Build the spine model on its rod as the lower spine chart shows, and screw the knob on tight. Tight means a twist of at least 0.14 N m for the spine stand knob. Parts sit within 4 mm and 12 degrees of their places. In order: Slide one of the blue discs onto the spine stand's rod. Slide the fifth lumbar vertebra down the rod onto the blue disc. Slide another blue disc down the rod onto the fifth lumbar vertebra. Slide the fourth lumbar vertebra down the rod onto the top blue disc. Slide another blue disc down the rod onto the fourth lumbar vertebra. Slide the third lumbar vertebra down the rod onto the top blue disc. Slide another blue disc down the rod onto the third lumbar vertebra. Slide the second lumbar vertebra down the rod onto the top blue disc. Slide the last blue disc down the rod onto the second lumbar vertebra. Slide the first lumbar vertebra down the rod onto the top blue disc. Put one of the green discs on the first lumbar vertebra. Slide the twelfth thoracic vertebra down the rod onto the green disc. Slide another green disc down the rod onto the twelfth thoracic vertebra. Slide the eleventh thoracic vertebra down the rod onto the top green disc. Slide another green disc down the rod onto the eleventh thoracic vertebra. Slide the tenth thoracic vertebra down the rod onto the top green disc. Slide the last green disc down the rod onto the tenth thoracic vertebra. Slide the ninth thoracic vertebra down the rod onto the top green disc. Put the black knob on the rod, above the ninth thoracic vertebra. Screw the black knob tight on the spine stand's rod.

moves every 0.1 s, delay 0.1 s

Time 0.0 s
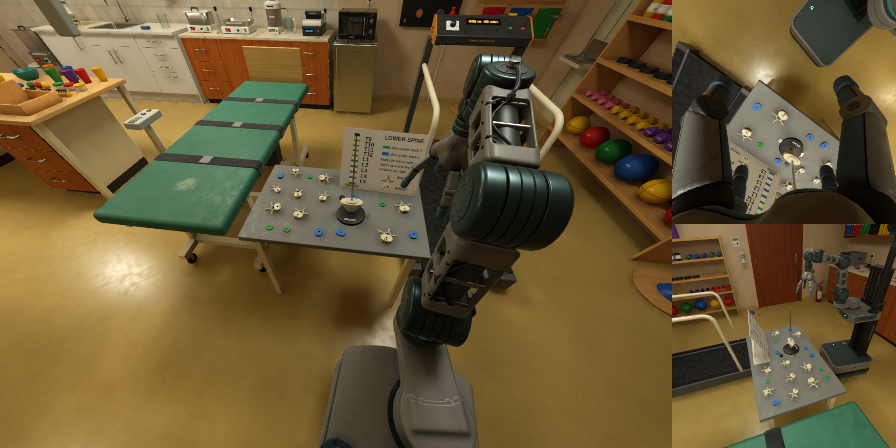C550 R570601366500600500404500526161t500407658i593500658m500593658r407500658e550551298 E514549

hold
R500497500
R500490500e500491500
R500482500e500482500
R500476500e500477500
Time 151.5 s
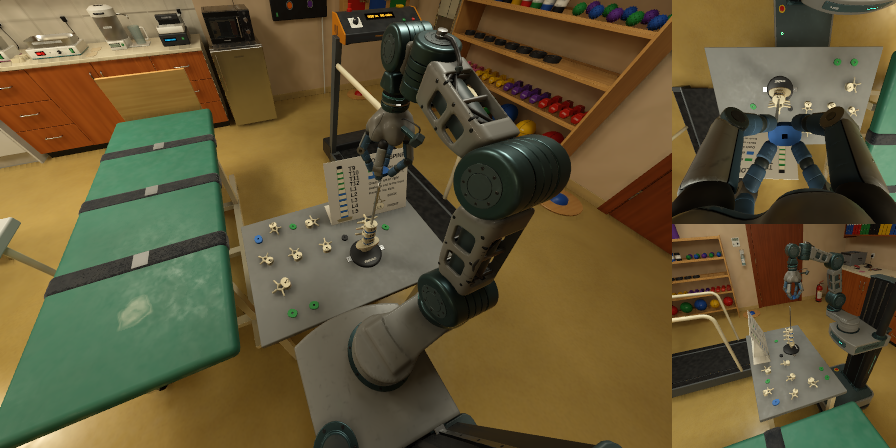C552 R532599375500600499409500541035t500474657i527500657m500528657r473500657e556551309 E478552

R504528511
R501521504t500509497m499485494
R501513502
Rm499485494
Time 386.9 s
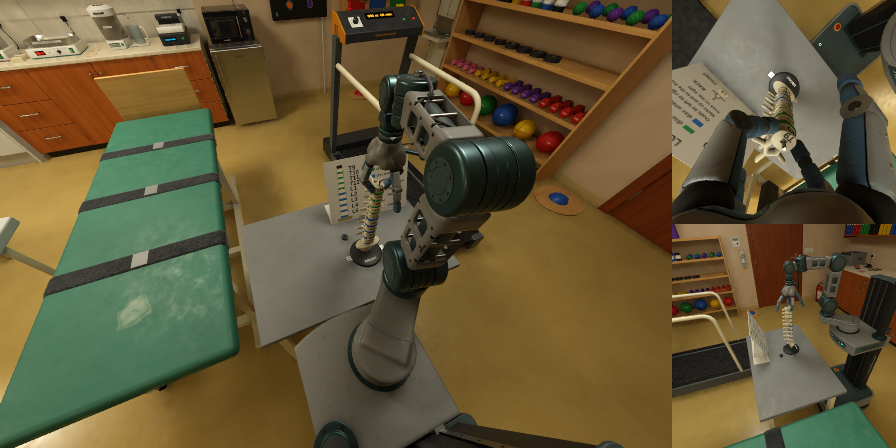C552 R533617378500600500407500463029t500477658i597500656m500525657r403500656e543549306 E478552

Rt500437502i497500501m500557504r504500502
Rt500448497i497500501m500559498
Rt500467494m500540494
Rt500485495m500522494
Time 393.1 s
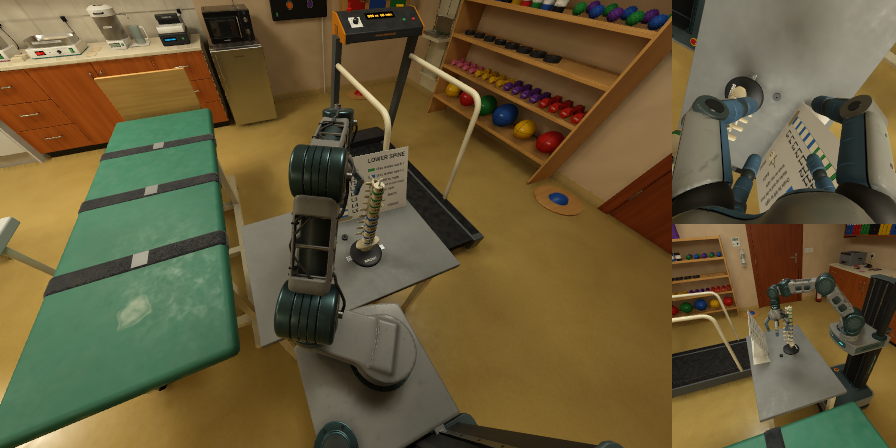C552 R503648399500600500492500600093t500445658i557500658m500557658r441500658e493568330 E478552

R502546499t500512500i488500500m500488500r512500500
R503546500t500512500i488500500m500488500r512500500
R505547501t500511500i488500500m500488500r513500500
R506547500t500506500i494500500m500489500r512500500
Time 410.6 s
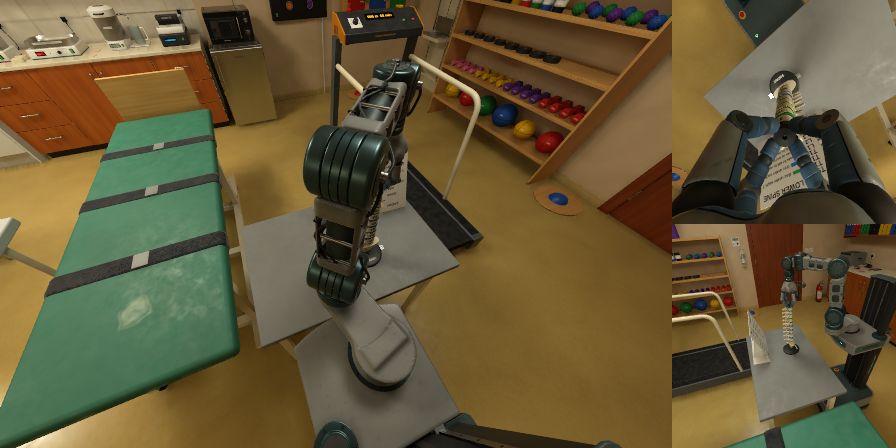C552 R533612378500600500467500594024t500479657i522500657m500522657r480500657e502550312 E478552

R498501501500549501500t501511495i480500490m503483492
R499501501500548500500t501511495i481500490m503483492
R499501501500547500500t501511495m503483492r516500492
R499501501500545500500t501511495m503483491
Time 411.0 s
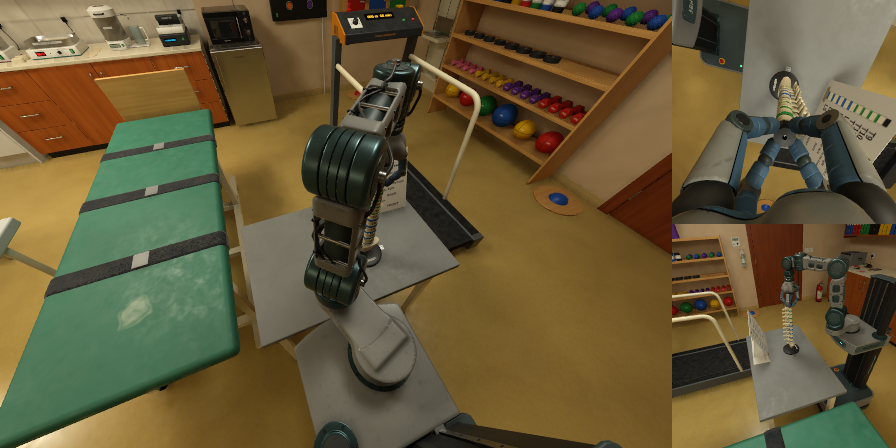C552 R533612378500600500535500594024t500479657i522500656m500522657r480500657e502550313 E478552

R499501501500538500500t501511495m503483492
R499501501500528500500t501511495m503483491
R499501501500518500500t501511495m503483491
Rt501511495m503482491
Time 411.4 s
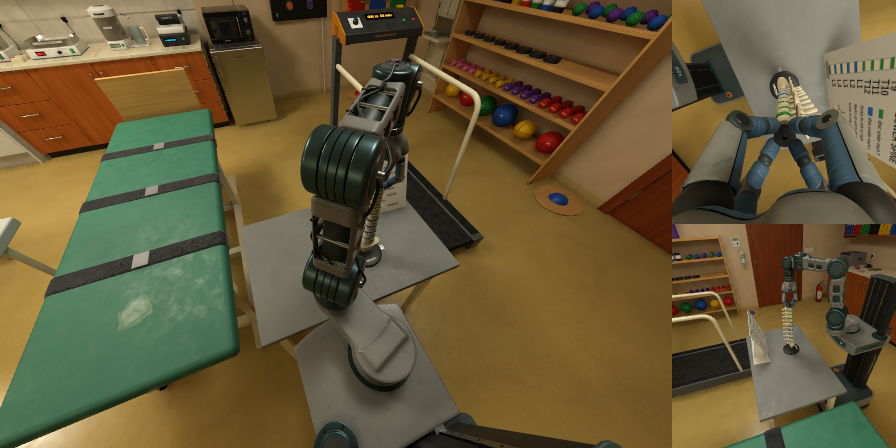C552 R533612378500600500571500570024t500479657i522500656m500522657r480500657e502550313 E478552

Rt501511495m503482492
Rt501511495m503482492
Rt501511495m503483492
R499501501501501500500t501511495m503482491
R499501501501506500500t501511495m503482491
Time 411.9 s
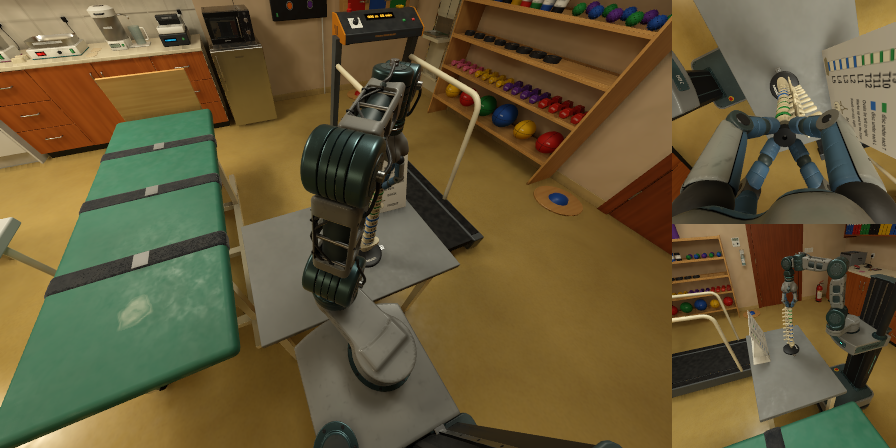C552 R533612378500600500572500569024t500479657i522500656m500522657r480500657e502550313 E478552

R500501501500512500500t501511495m503482491
R500501501500524500500t501511495m503482491
R500501501500536500500t501511495m503482491
R500501501500546500500t501511495m503482491
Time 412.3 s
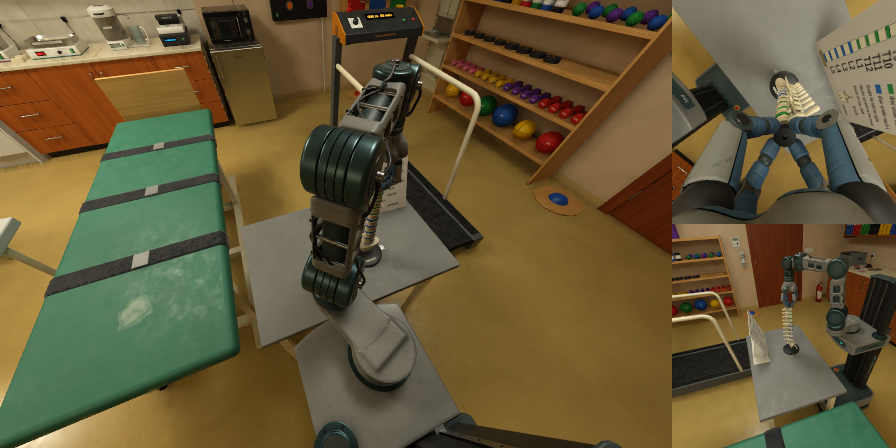C552 R533612378500600500590500543024t500479657i522500657m500522657r480500657e502550313 E478552

R500501501500552500500t501511495m503482491
R500501501500555500500t501511495m503482491
R500501501500556500500t501511495m503482491
R500501501501556500500t501511495m503482491
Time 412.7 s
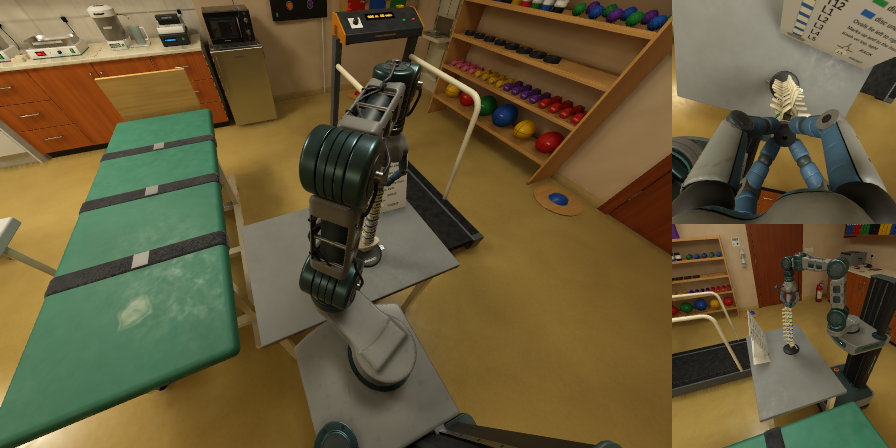C552 R532612378500600499595500468024t500479657i522500657m500522657r480500657e502550313 E478552

R500501501501556499500t501511495m503482492
R501501501500556500500m503482492
R501501500500556500500t501511495m503482492
R501501500500553500500t501511495m503482491
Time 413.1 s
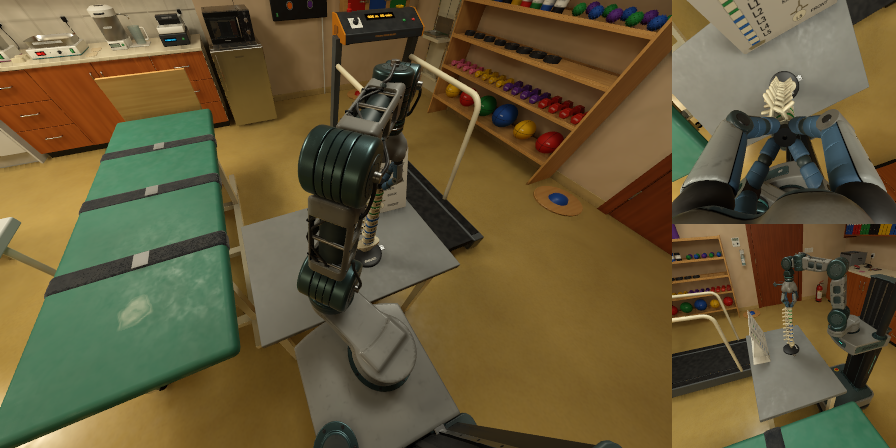C552 R533612378500600500543500410024t500479657i522500657m500522657r480500657e501550313 E478552

R501501500500549500500m503482491
R501501500500541500500t501511495m503482491
R500501500500531500500m503482491
R500500500500518500500m503482491
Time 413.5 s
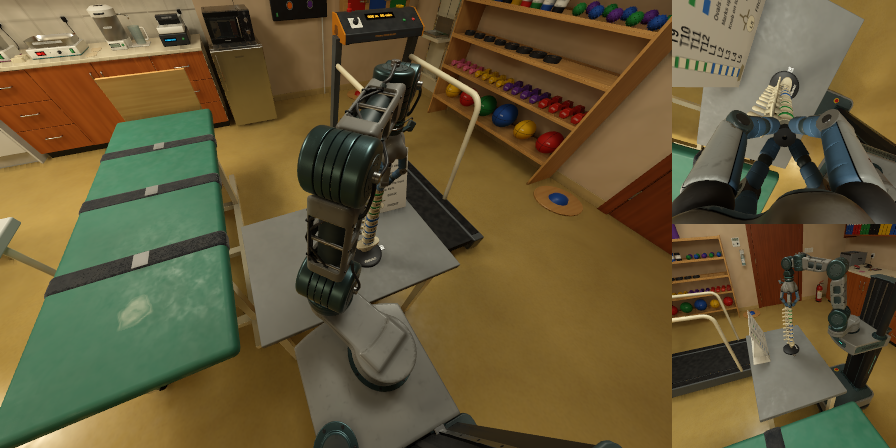C552 R533612378500600500482500402024t500479657i522500657m500522657r480500657e501551313 E478552

R500500500500507500500m503482491
Rm503482491
Rt501507497i487499494m503488495r510499496
Rm503488495
Rt500504499i493500497m501494498r505500498
Rt500501500i499500500m500499500r501500500
Rt500498500i502500500m500502500r498500500
Rt500496500i504500500m500504500r496500500
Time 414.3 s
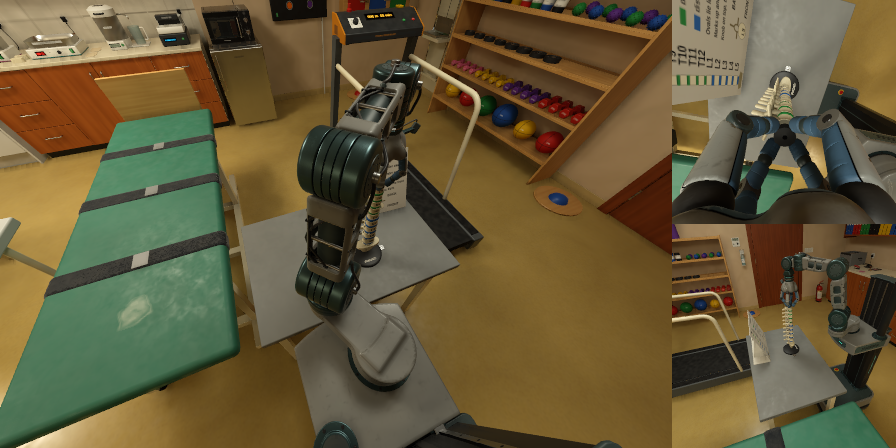C552 R533612378500600500480500402027t500478658i524500657m500524658r479500658e501551313 E478552

Rt500493499i507500499m500507499r492500499
Rt500493500i507500500r492500500
Rt500496500i503500500m500503500r495500500
hold
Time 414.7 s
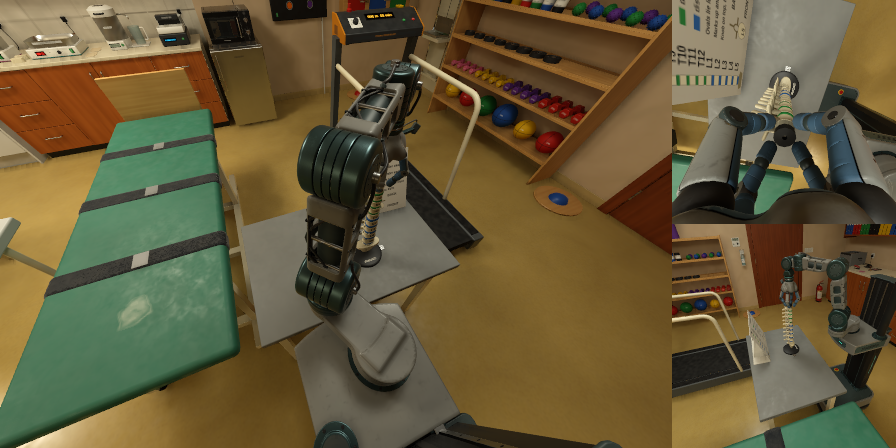C552 R533612378500600500479500402041t500471657i530500657m500530657r471500658e501551313 E478552

R501500500500493500500
R501500499500479500500
R500500500500465500500i500500501
R499500500500453500500e498502501
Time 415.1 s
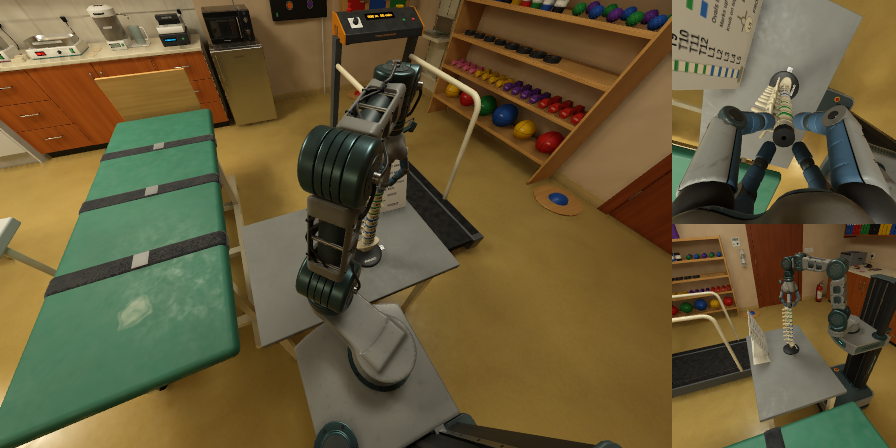C552 R533612378500600500507500400041t500470657i530500657m500530657r471500658e501550313 E478552

R499501500500447500500
R500500500500445500500
R501500501500444500500
R501501500500444500500
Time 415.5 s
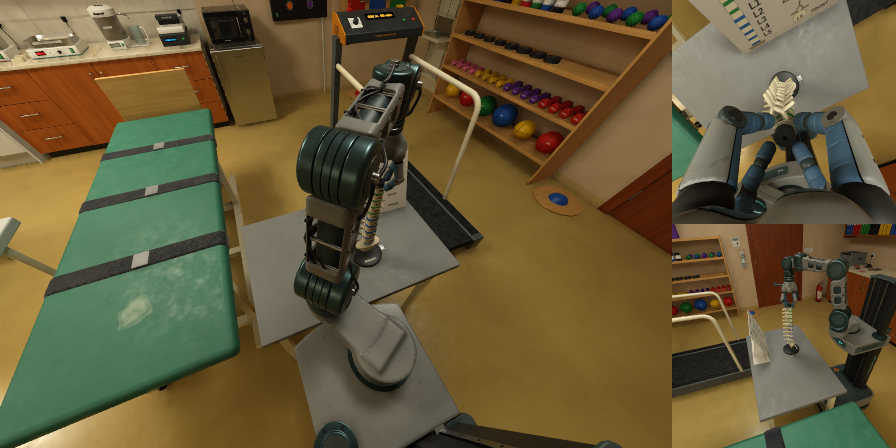C552 R533612378500600500576500434041t500470657i530500658m500530657r471500658e501551314 E478552

R500501499500444500500
R500500499500444500500
R500500501500444500500
R500500501500445500500
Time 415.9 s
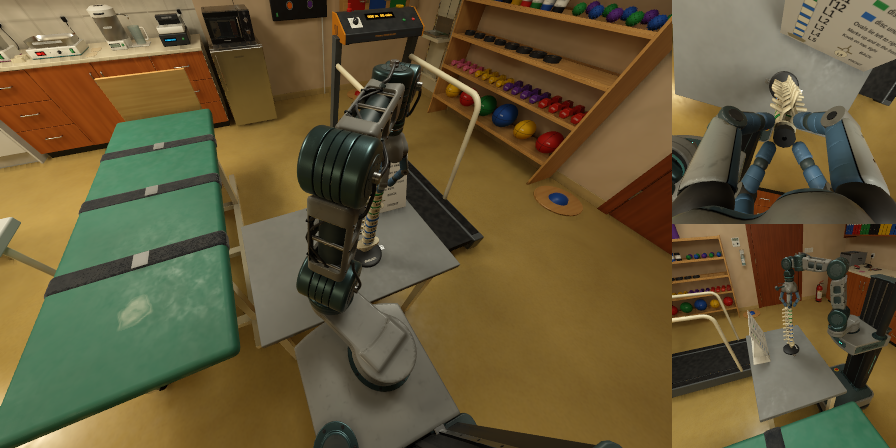C552 R532612378500600500600500510041t500470657i530500658m500530657r471500658e501550313 E478552

R501500500500445500500
R501499500500444500500
R500500500500444500500
R500500500500445500500
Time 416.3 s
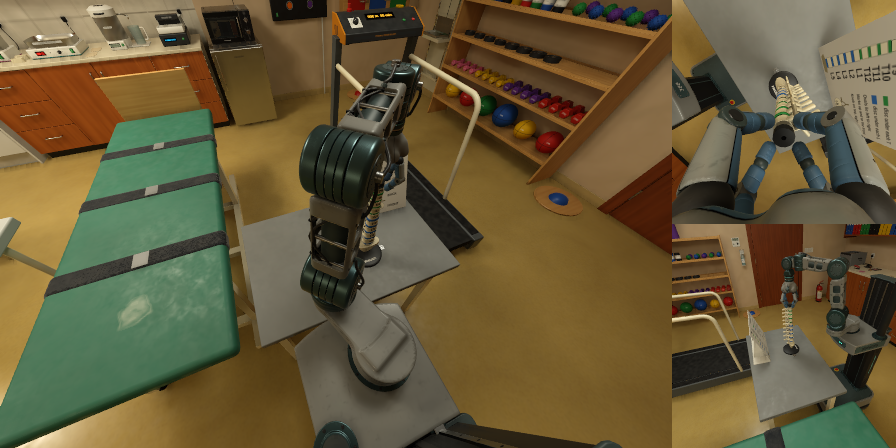C552 R533612378500600500562500579041t500470657i530500658m500530657r471500658e502550313 E478552

R500500500500445500500
R500500500499444500500e499500502
R500500500499444500500e499500502
R499500500500445500500
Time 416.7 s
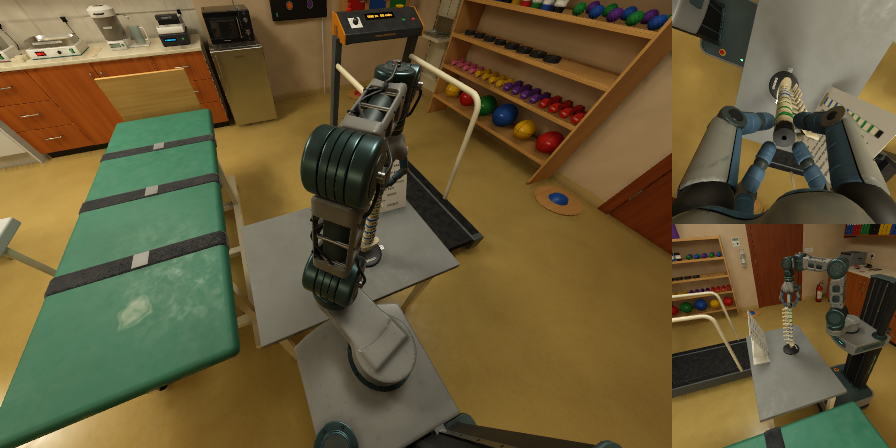C552 R533612378500600500486500599041t500470657i530500658m500530657r471500658e502550313 E478552

R500500501500445500500
R501500500500444500500
R500500500500444500500
R500499500500444500500
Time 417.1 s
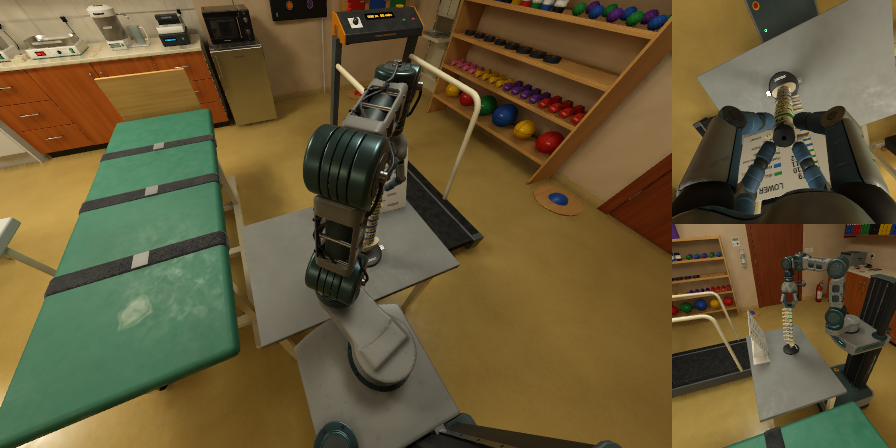C552 R533612378500600500418500558041t500470657i530500658m500530657r471500658e503550312 E478552

R500500500500445500500
R500501500500445500500
R500500500500444500500e500500499
R500499499500444500500
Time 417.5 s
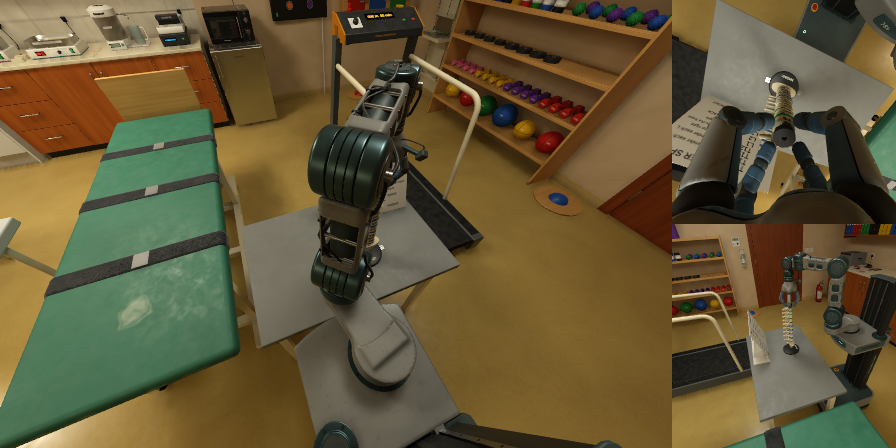C552 R533612378500600500404500471041t500470657i530500658m500530657r471500658e504549312 E478552

R499500499500449500500
R500500500501457500500
R501500500501471500500
R500499500500486500500
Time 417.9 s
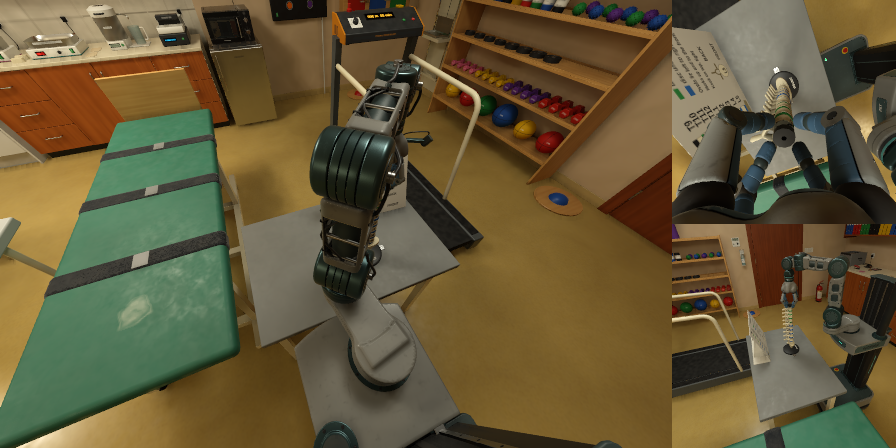C552 R533612378500600500433500426041t500470657i530500658m500530657r471500658e505549311 E478552

hold
R500500500
hold
Rt500505500i494500500m500495500r505500500
hold
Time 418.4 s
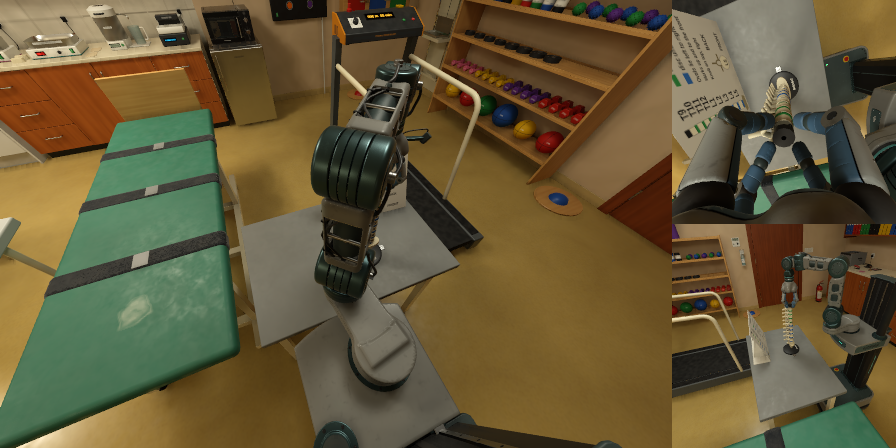C552 R533612378500600500433500425040t500471657i530500658m500530657r471500658e505549311 E478552

Rt500505500i494500500m500495500r505500500
Rt500505500i494500500m500495500r505500500
Rt500505500i494500500m500495500r505500500
Rt500501500i497500500m500495500r505500500
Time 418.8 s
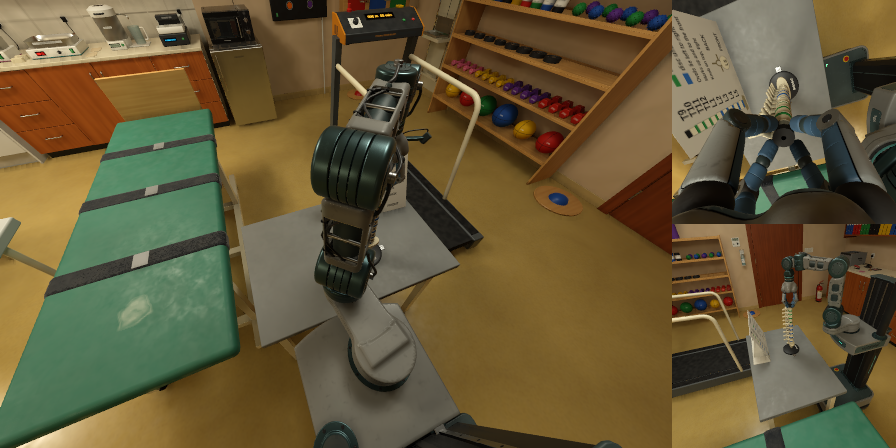C552 R533612378500600500433500426027t500477658i523500658m500523658r477500658e505549311 E478552

Rt500502499m500499499r502500499
Rt500505498i492500496m500495497r506500497
R500501500500502500500t500508496i488500494m500491495r511500494
R500501500500508500500t500509496i485500493m500488495r513500494
R500500500500517500500
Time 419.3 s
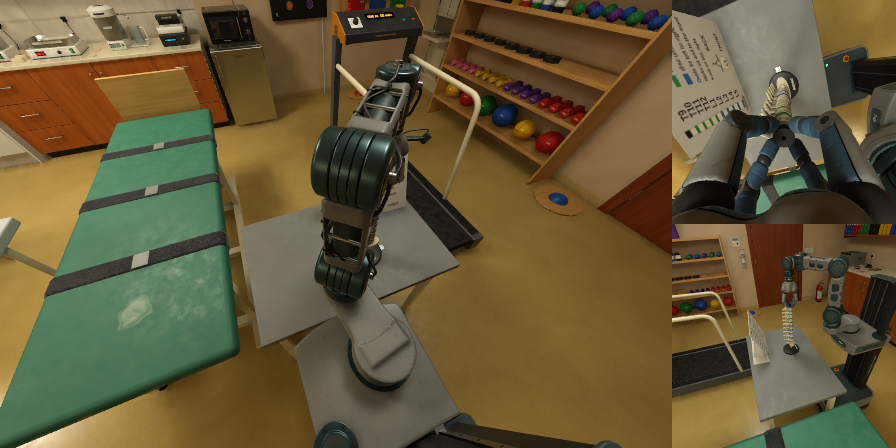C552 R533612378500600500432500427025t500478657i521500658m500522657r478500657e505549311 E478552

R500500500500532500500
R500500500500546500500
R500500500500553500500
R500500500500554500500
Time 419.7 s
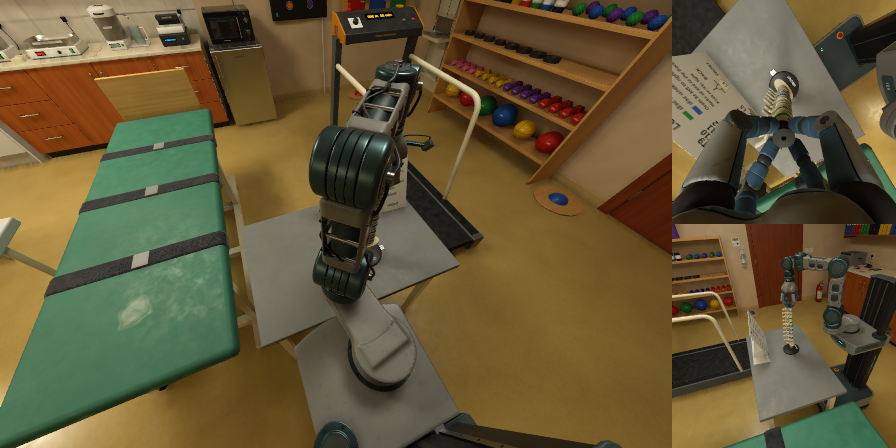C552 R533612378500600500405500470025t500478657i521500658m500522657r478500657e504549312 E478552

R500500500500554500500
R500500500500554500500
R500500500500554500500
R500500500500554500500
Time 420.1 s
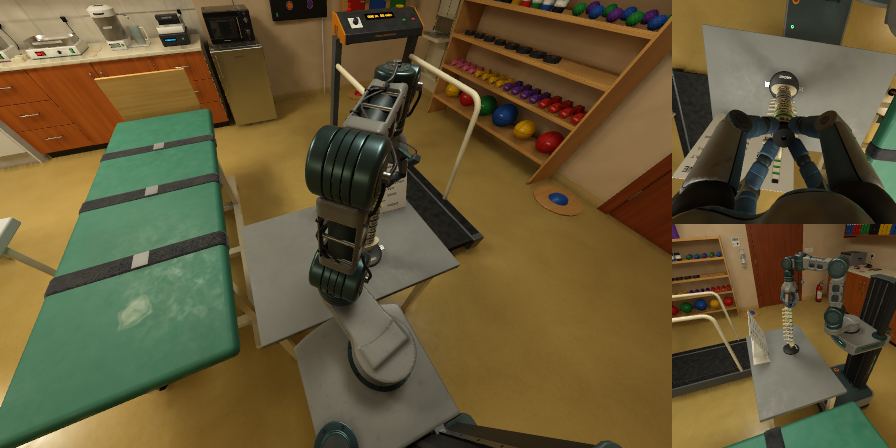C552 R533612378500600500411500546025t500478657i521500658m500522657r478500657e503550312 E478552

R500500500500554500500
R500500500500554500500
R500500500500554500500
R500500500500554500500
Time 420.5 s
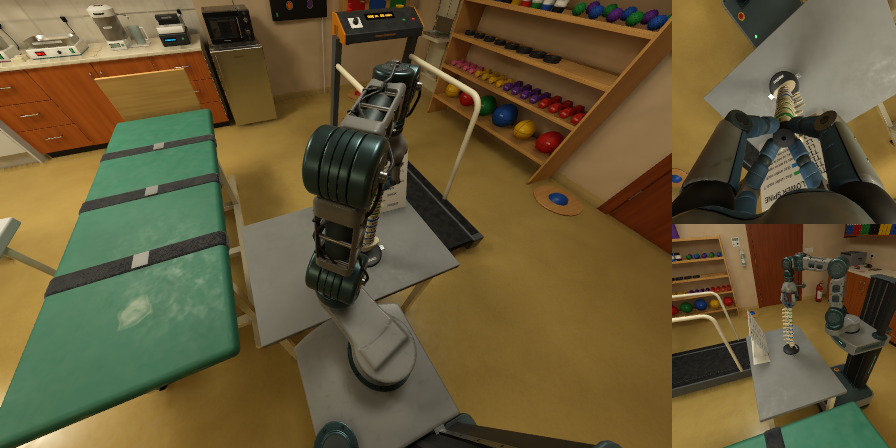C552 R532612378500600500470500595025t500478657i521500658m500522657r478500657e502550312 E478552

R500500500500554500500
R500500500500551500500
R500501500500540500500
R500501500500530500500
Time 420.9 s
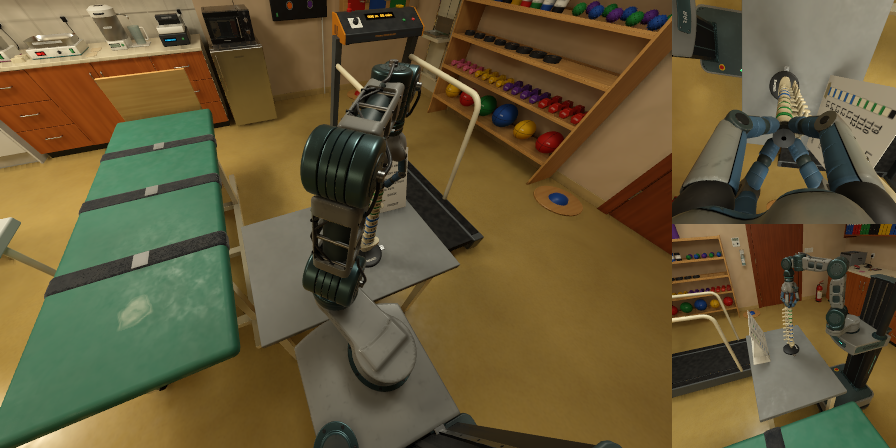C552 R533612378500600500543500590025t500478657i521500658m500522657r478500657e502550313 E478552

R500501500500534500500
R500501500500545500500
R500500500501552500500
R500500500501554500500
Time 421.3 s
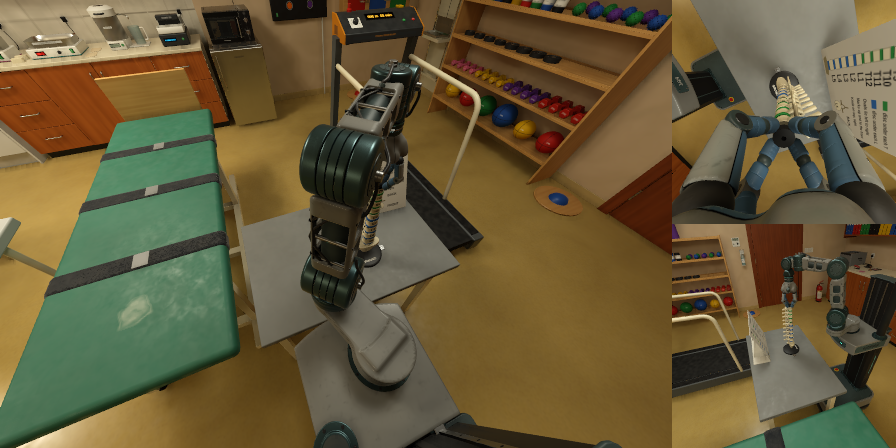C552 R533612378500600500585500553025t500478657i521500658m500522657r478500657e501550313 E478552

R500500500500554500500
R500500500500554500500
R500500500500554500500
R500500500500554500500
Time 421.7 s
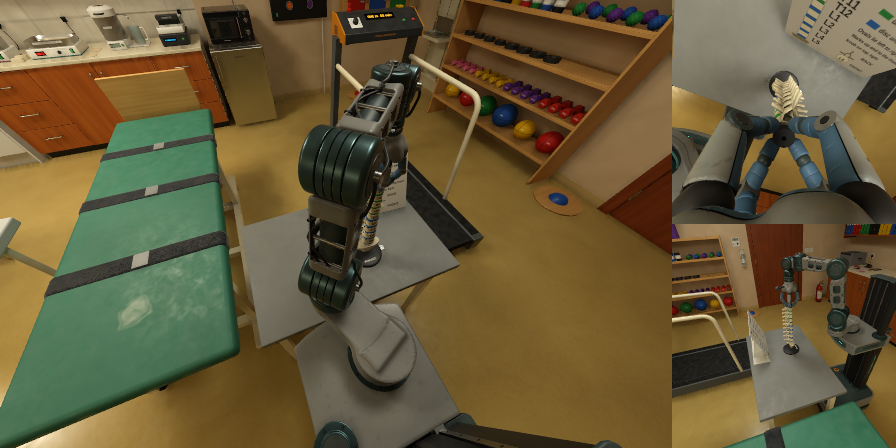C552 R533612378500600500598500478025t500478657i521500658m500522657r478500657e501550313 E478552

R500500500500554500500
R500500500501554500500
R500500500501554500500
R500500500500554500500
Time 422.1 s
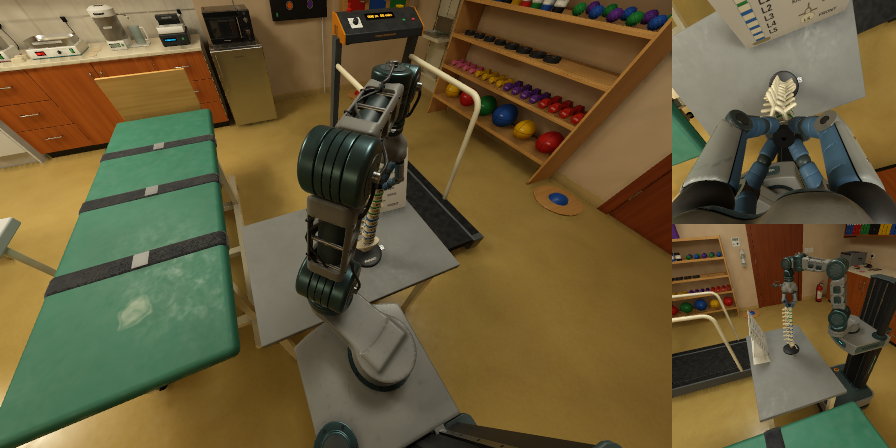C552 R533612378500600500554500416025t500478657i521500658m500522657r478500657e501551313 E478552

R500500500500554500500
R500500500500550500500
R500500500500532500500
R500500500500513500500
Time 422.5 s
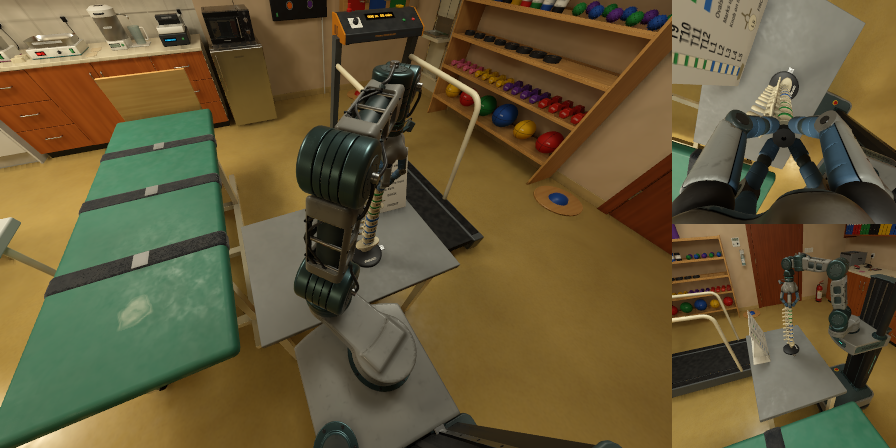C552 R533612378500600500481500402025t500478657i521500658m500522657r478500657e501551313 E478552

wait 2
Rt500506498i490500495m500491496r509500496
Rt500502500i496500499m500497499r503500499
Rt500499500i501500500m500501500r499500500
Rt500497500i503500500m500503500r497500500
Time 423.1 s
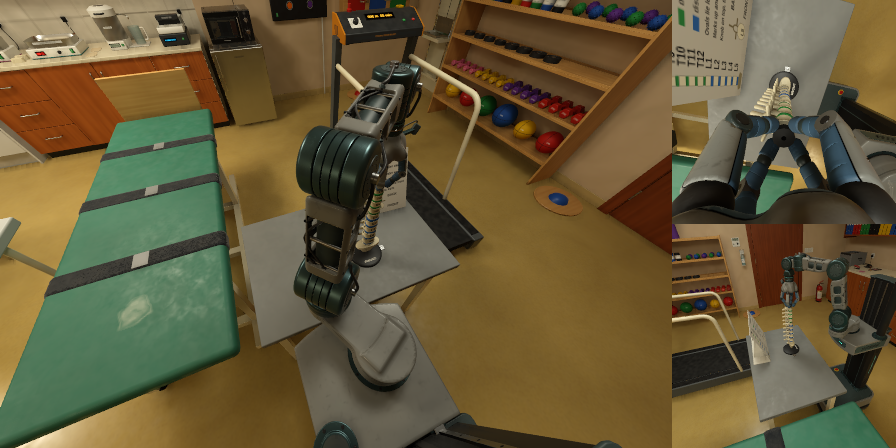C552 R533612378500600500479500402027t500477658i523500658m500523657r477500658e501551313 E478552

Rt500495500i505500500m500505500r495500500
Rt500493500i508500499m500507500r493500500
Rt500495500i506500499m500505500r495500500
Rt500498500
Ri501500500
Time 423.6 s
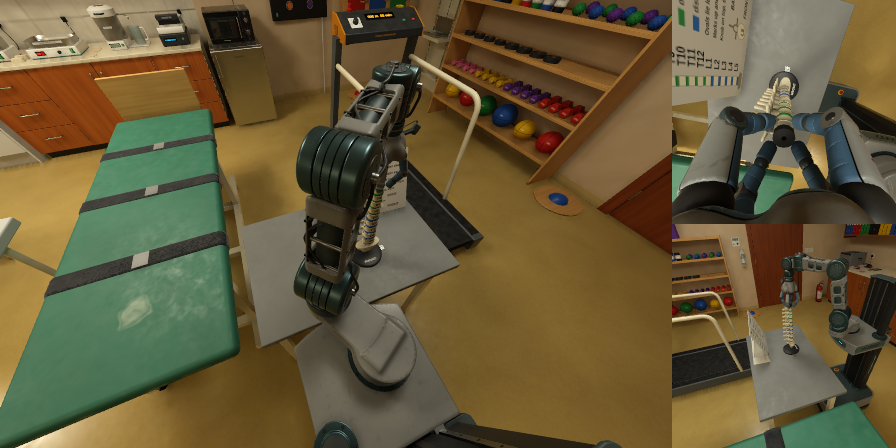C552 R533612378500600500479500402040t500470658i530500657m500529657r471500658e501551313 E478552

hold
R499499500500498500500
R499499500500486500500
R500500501500472500500i499500500
R501501501500458500500
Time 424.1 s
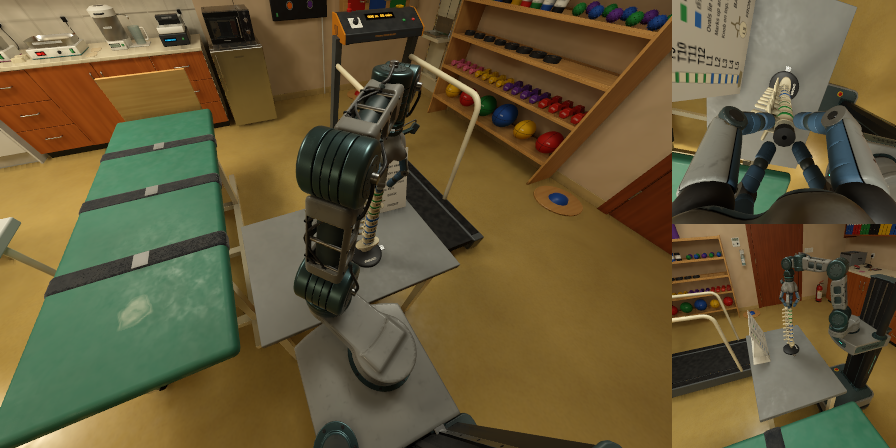C552 R533612378500600500492500400040t500471658i530500658m500529657r470500658e501551313 E478552

R500500500500449500500
R500499500500445500500
R500500500500445500500
R501501500500445500500e499502501
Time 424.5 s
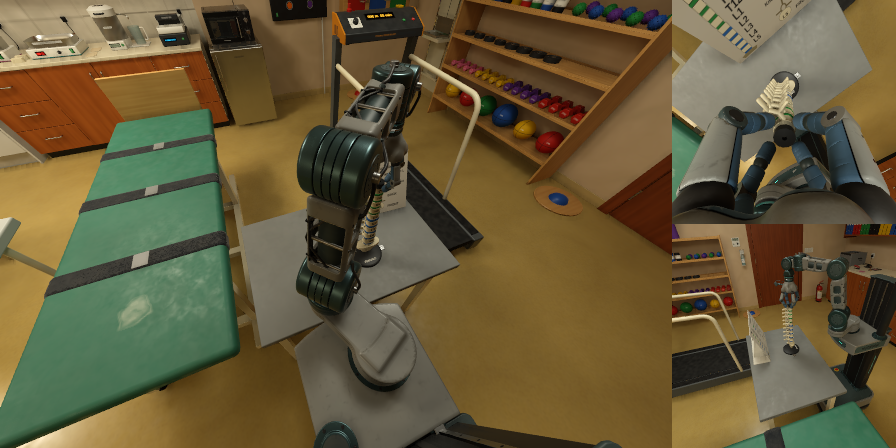C552 R533612378500600500561500421040t500471658i529500657m500529657r470500658e501550313 E478552

R501500500500444500500
R500499499500444500500
R500500500500444500500
R501500500500445500500
